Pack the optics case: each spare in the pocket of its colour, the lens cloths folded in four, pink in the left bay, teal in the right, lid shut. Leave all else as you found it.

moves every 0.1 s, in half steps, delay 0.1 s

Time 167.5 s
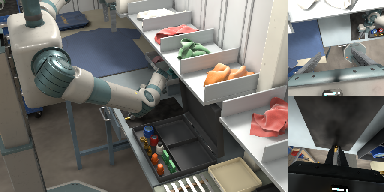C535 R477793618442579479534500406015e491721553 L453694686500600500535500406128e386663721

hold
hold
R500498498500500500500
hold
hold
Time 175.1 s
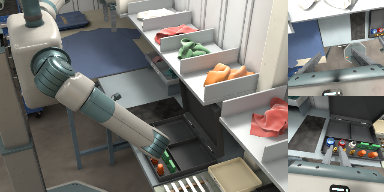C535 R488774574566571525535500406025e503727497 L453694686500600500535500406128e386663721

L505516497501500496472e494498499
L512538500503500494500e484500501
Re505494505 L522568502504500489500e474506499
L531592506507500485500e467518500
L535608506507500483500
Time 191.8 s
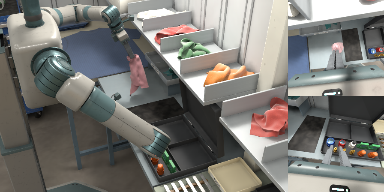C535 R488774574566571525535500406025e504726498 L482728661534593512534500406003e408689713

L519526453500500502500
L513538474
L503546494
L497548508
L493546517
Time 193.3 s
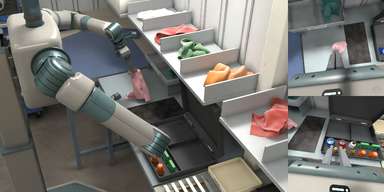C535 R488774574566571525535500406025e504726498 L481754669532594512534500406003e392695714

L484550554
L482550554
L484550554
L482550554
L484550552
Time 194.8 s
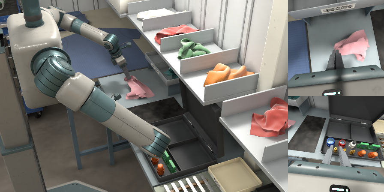C535 R488774574566571525535500406025e504726498 L473785701532594512534500406003e374692715

L485532546
L486528542
L488522534
L489516528
hold
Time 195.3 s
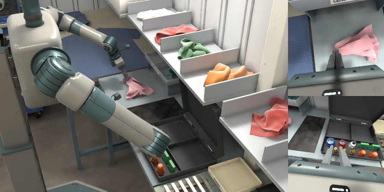C535 R488774574566571525535500406025e504726498 L470791709533594511534500406003e372692715

hold
L498500502
L498498500
hold
hold
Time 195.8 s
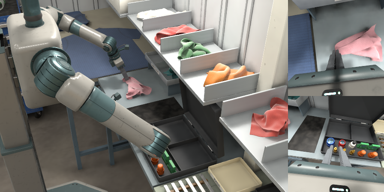C535 R488774574566571525535500406025e504726498 L470792711533594512534500406003e372692715

hold
R502496523500492500522
R505494548500484500500
R511492585500472502500e529466542
R514490614497462504500e539450554
R518488635497454504500e546438561
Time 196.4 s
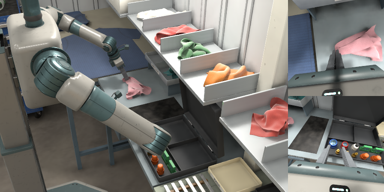C535 R489774582564571530543500410047e507723503 L470792711533594512534500406003e372692715

R518486644497450504500e546432561
R518488646499448504500e544428559
R516488647499448504500e540428560
R516492643499450504500e534430559
R517494641499452504500e528434560
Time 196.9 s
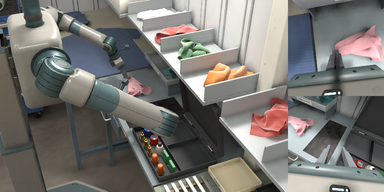C535 R493772610550573547569499428047e514710515 L470792711533594512534500406003e372692715

R516498635499454504500e519440560
R513502628499458504500e513448561
R511508620500460502500e507456562
R512514614500464502500e501464563
R512518610502466500500e496468564
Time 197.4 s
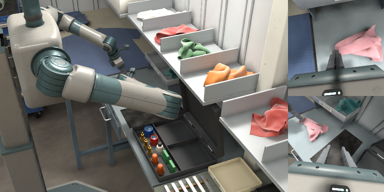C535 R496773635533574558587500450047e517700528 L470792711533594512534500406003e372691715

R515520608502466500500
R515520606502468500500
R515522606500468500500
R512522604500468500500
R512520602500468500500e473462593
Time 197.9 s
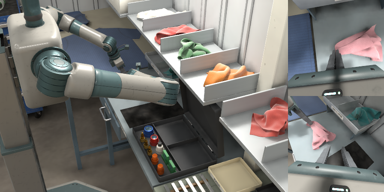C535 R499778656520574564595500470047e514695542 L470792711533594512534500406003e372691715

R512516590502472500500e472462586
R511510571502478500500
R508504546502486500500
hold
hold
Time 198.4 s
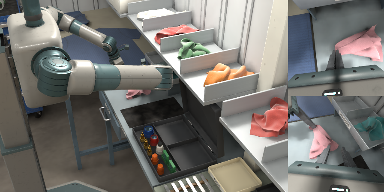C535 R501781672509574567599501486047e510689554 L470792711533594512534500406003e372691715

hold
hold
hold
R500504502500500500494
R501512508
R503522517
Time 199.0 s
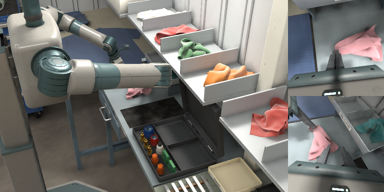C535 R502781673509574567599501486047e510689555 L470792711533594512534500406003e372691715

R506532523500500500504
R507538530
R507540530
R506536525
R503526519
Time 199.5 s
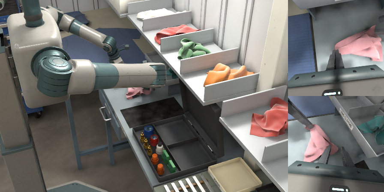C535 R503789678508574567599501487041e504693562 L470792711533594512534500406003e372691715

R502514513
hold
hold
hold
hold
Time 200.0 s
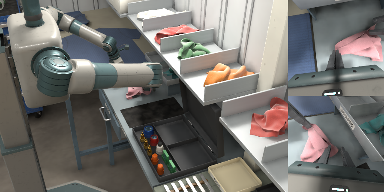C535 R503791680509574567599501486041e502694564 L470792711533594512534500406003e372691715

R498498498500500500492
hold
hold
R499498496500500500492
hold
R497498495500500500492
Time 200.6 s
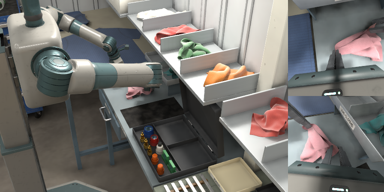C535 R503791680508574567599501486025e501694564 L470792711533594512534500406003e372691715

hold
R496496497500500498492
hold
R498496498500500500496
hold
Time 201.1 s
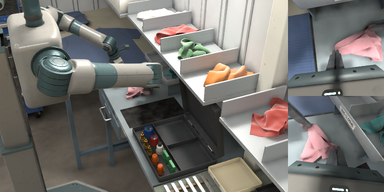C535 R503791680509574567599500487002e501694564 L470792711533594512534500406003e372691715

R499498496500500500497
hold
hold
hold
hold
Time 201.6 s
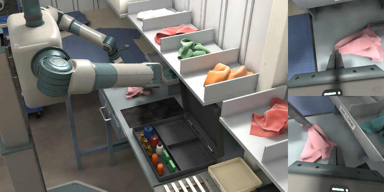C535 R503791680509574566599500487002e501694564 L470792711533594512534500406003e372691715

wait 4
R492492490 L497492495500502500500
R483486483 L494484491500504500500
R472478473 L488474486500508500500
R464470465 L487464481500510500500
R461466460 L483458481500512500500
R457462458498500502500 L484454479500514500500
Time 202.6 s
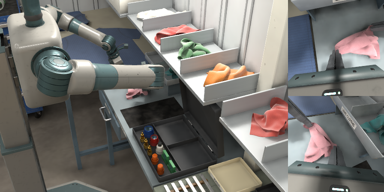C535 R500788677509574566599500486002e505695558 L468789709533594510531500405003e370688716

R457458458 L482454478500514500500
R457454458 L482452476500516502500
R457450458 L482448476500516502500
R457444458498500500500 L482442476500518502500
R459438460 L482436474500518502500
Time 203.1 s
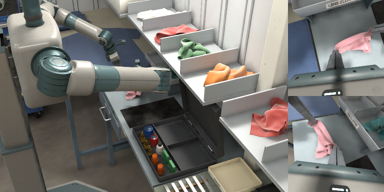C535 R492780669509575565599501486002e511692551 L465780705533594507521500402003e366681718

R461434460496500499500 L482432474500520502500
R460432462496500501500e522454490 L483430472500520502500
R460430462e521448494 L483430472500520502500
R461430460496500501500e519448495 L483430472500520502500
R461430460 L485430473500520502500
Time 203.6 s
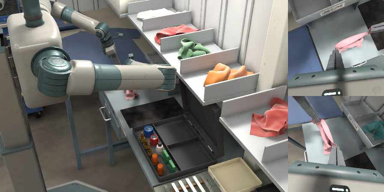C535 R484768662509576564599500486002e515685548 L462767701533594503509500400003e361674719

R461428460496498501500 L484430475500520502500
R462428461 L485430473500520502500
R464428463496500501500 L484428475500518502500
R468428466 L486426475500516502500
R473428471e510446502 L487424479
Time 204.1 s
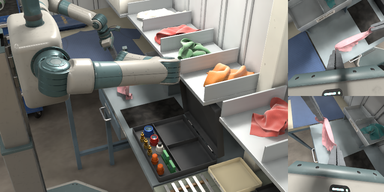C535 R477754655508578562599501486002e518676546 L459754696532595499496500400003e358667719

R480426478 L491424484500508502500
R485426481 L492424486
R488424486 L496424489
R492424486 L496424491
R494424487 L496424491
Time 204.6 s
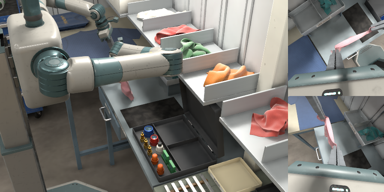C535 R474740651508578562599501486002e520666546 L458740694531595497492500400003e356662719

R494434489e504446499 L495434493
R494446489 L497446493
L497466495
R497480495
hold
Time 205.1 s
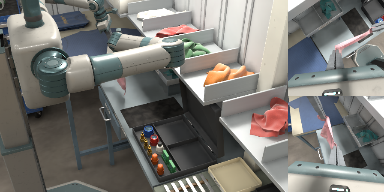C535 R473730650508578562599501486002e521658545 L457729693531595497492500400003e355660718

hold
hold
hold
hold
hold
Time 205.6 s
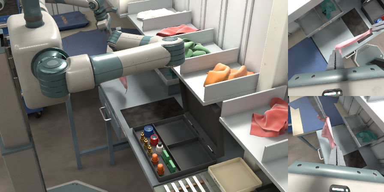C535 R473729650508578562599501486002e521658545 L457729693531595497492500400003e354660718

hold
hold
hold
hold
R499498496
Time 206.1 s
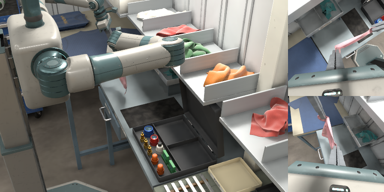C535 R473729650508578562599501486002e521658545 L457729693531595497492500400003e354660718

hold
hold
hold
hold
hold
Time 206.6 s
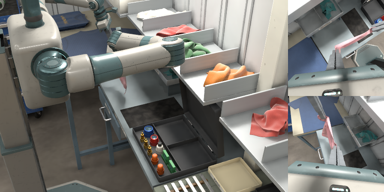C535 R473729650508578562599501486002e521658545 L457729693531595497492500400003e354660718

hold
hold
hold
hold
hold
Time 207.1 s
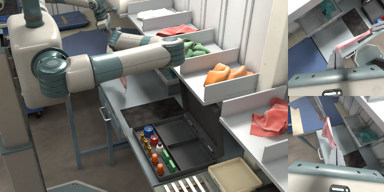C535 R473729650508578562599501486002e521658545 L457729693531595497492500400003e354660718

hold
hold
hold
hold
R510500502502504498500 L510500502501500494500
R523502506505512497500 L523502506500500488500
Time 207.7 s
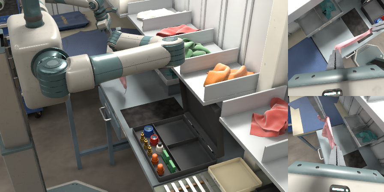C535 R473729650508578562599501486002e521658545 L457729693531595497492500400003e354660718

R542504514509520496500 L542504514500500480500
R559506521511528496500 L559506521497500471500
R571506523513534494500 L569506525498500465500
R575508524515536495500e493542507 L575506526497500463500
R575506524518538493500e493542507 L575506526499500461500
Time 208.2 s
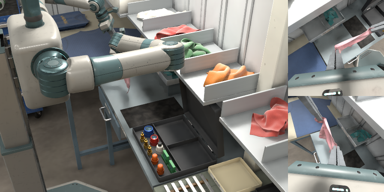C535 R482731653519575564596500471002e521665545 L467731696545589496492500400003e354660718

R575508522518538493500 L575504526497500461500
R573510522516536493500 L573508524499500463500
R571512521513532494500 L571510525498500467500
R563516520511528494500 L563514522499500471500
R554520516509522496500e490532510 L555518520498500477500
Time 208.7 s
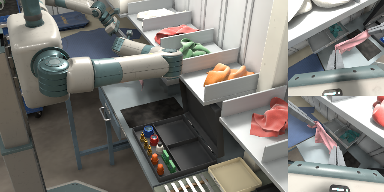C535 R497733658537567564587500450002e519673546 L481733702564576494491500400003e356663719

R545524512 L544524514
R537528509504508499500 L536528513499498492500
R529532507 L531530510
R524534504 L523534506e526526503
R508538499498500500500 L508538501502498502500
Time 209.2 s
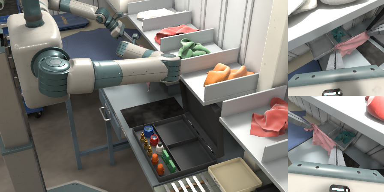C535 R505738661543564564582501443002e518678546 L489738705570571493491499400003e360669719

R489542492496498501500 L491540494501500504500
R472542487493496503500e493518505 L472540489503500507500
R460540483493496503500e493516507 L458538486502500509500
R453538479493496505500 L452538483502500511500
R449538478493496505500 L449538480500500510500
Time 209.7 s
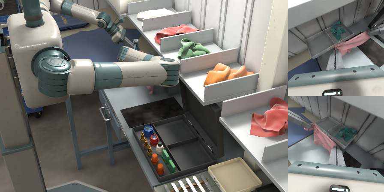C535 R502747660541566563583500445002e516682547 L487746704568573494491500400003e360670719

R449538477493494505500 L449538480500500512500
R451538479491494504500 L449538480500500510500
R451538477491494504500 L448538482502500511500
R449538478491496504500e490516510 L448538482502498511500
R449538478493496505500e488518512 L448538482502498513500
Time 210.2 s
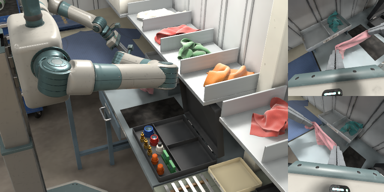C535 R493754657537571561585500448002e515686548 L477754701563578494491500400003e357668718

R451538479493496505500 L449538480502498513500
R453540477493496505500 L451540481502500513500
R453542477493496503500 L453542481502500513500
R455542480493496503500 L454542483502500513500
R457544480493496503500 L454542483502500513500
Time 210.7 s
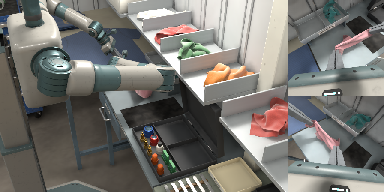C535 R484762653533574559587501451002e512691549 L468762697556582495492500400003e356668718

R457544480493496503500e486522510 L454544483501500514500
R457546480493496503500 L456544484501500514500
R457544482493496503500 L456544484501498514500
R457546482493496503500 L456546484501498514500
R457546480493496503500 L456546484501498514500
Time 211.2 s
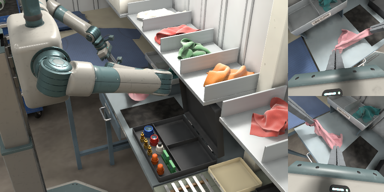C535 R475771650530577557588501453002e509696551 L460771694549587496492500400003e356670718

R457546480493496503500 L456546484501500514500
R457546480493496503500e482526509 L456544486502500513500
R457546480493494503500 L456544486502500513500
R457544480493494503500 L456544486502500513500
R457544480493496503500 L456544484501500514500
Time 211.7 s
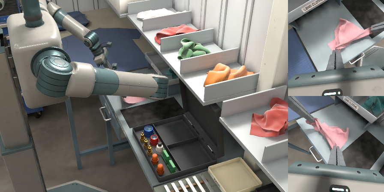C535 R467780647526580555590501456002e506702552 L452780692541591496491499400003e356673718

R461542481 L458542484502500513500
R463542481496498501500 L462540487502498511500
R466538484e479526506 L466538488
R468534486e480522507 L467534490
R474528487 L473528491502500502500
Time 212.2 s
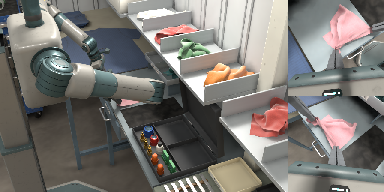C535 R460788644524581553591501458002e502708553 L444788689535594496492499400003e356676717

R480522488 L479522494
R487512492 L485514495
hold
hold
hold
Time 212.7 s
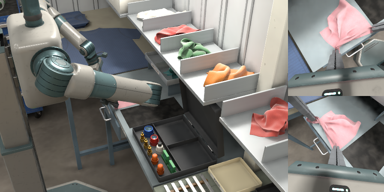C535 R457792643524581553591501458002e500710553 L441791688535594497491500400003e356676717

hold
L498502500500498500537
hold
hold
hold
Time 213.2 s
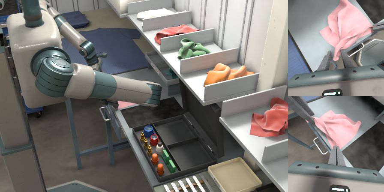C535 R457792643524582552591500458002e500710553 L441792688535594497492499400040e356677717

hold
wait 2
L496486497502500502530
L494472499
L494452501501500504500
L495438503501498508500
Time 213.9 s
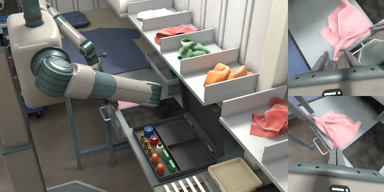C535 R457792643524582553591500458002e500710553 L441790688534594497492500400070e355675717

L514430511499492514500
L534430516500486522500
L557436525499480528500
L570444527498476532500
L580450529498474534500
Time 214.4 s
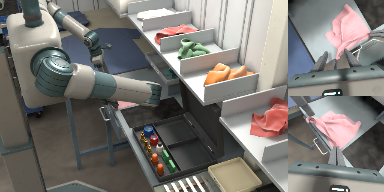C535 R457792643524582553591500458002e500710553 L446778691523597499500499400070e360675718

L580452529498472534500e611560502
L571456523499476530500
L556462516500480524500
R498498498 L535474508499488516500
hold
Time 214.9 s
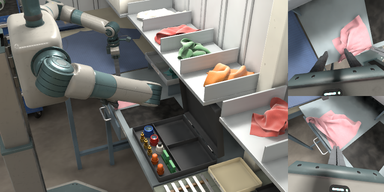C535 R457792643524582553591500458002e500710553 L460770697503600500516499401070e378684718

hold
hold
hold
hold
hold
hold
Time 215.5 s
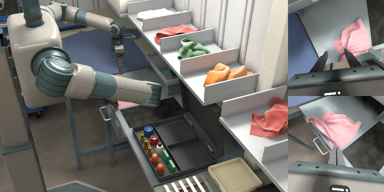C535 R457792643524582553591500458002e500710553 L461769697500600499518499402070e380685718

L500500500
hold
hold
L498498498
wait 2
L485504495501506496474
L467512490501512492500
L444522486501522486500
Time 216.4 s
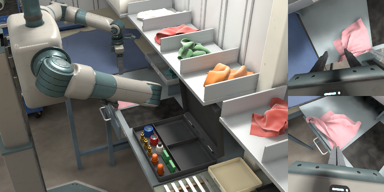C535 R457792643524582553591500458002e500710553 L460770697501600499517499401070e378684718

L425530478500532480500
L413536476498538477500
L407538473498540475500
L408538471498540475500
L410536471498540475500
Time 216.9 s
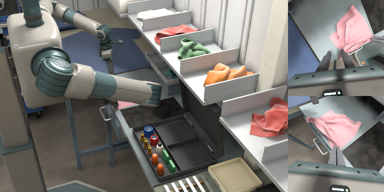C535 R457792643524582553591500458002e500710553 L446776694514599498495499400044e360675718

L421530473500534480500
L435522478499528484500
L458514484500518490500
L477506490499510494500
hold
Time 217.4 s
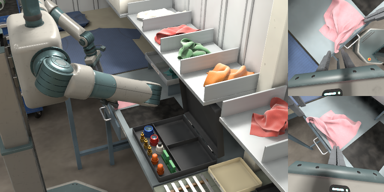C535 R457792643524582553591500458002e500710553 L433782690525597494476500403044e352666717

hold
hold
hold
L498506498500500500494
L498516498
L498530498
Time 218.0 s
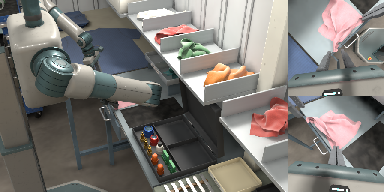C535 R457792643524582553591500458002e500710553 L432782690525597493475500403038e352666717

L498540498
L499548496
L501550496
L501546496
L499536496
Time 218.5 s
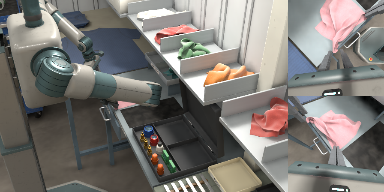C535 R457792643524582553591500458002e500710553 L433791689525596493474500403038e354673717

L499522496
L498510498
hold
hold
hold
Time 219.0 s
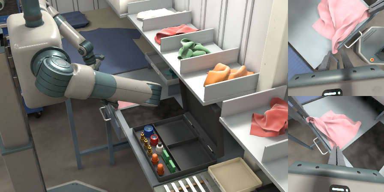C535 R457792643524582553591500458002e500710553 L433795689525597493474500403038e355675717

L498498498500500500492
hold
L498498498500500500492
hold
L498498498500500500492
hold
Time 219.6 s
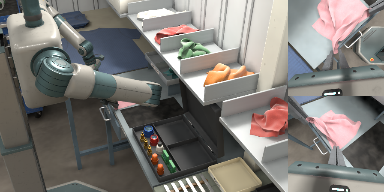C535 R457792643524582553591500458002e500710553 L432795689525597493474500403013e355675717

L500498498500500500494
hold
L500498498500500500497
hold
L498498498502500500497
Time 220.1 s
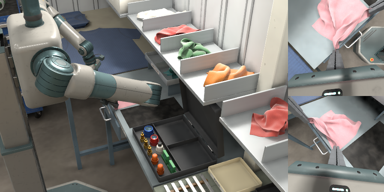C535 R457792643524582553591500458002e500710553 L433795689525597493474499403002e355675717

hold
hold
hold
hold
R498492498 L500488498
R500484498 L504476499498502498500
